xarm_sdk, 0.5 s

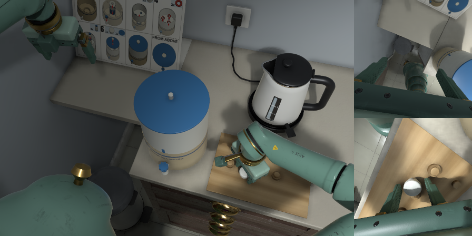R 404 -284 34, 0 0 -100, 81 58 0, 50. L 533 187 345, 11 0 -99, 0 -100 0, 107. Camera 60 -184 919, 49 12 -86, 14 -99 -6
right.set_servo_cartesian([404.4, -284.5, 33.6, -179.7, 0.0, 125.6])
right.set_gripper_position(388)
left.set_servo_cartesian([533.3, 186.9, 344.9, -179.7, -6.3, -0.2])
left.set_gripper_position(824)

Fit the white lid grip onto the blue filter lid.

right.set_servo_cartesian([404.3, -284.4, 33.7, -179.7, -0.1, 125.6])
left.set_servo_cartesian([551.1, 180.5, 345.9, -179.9, -4.9, -0.2])
left.set_gripper_position(848)
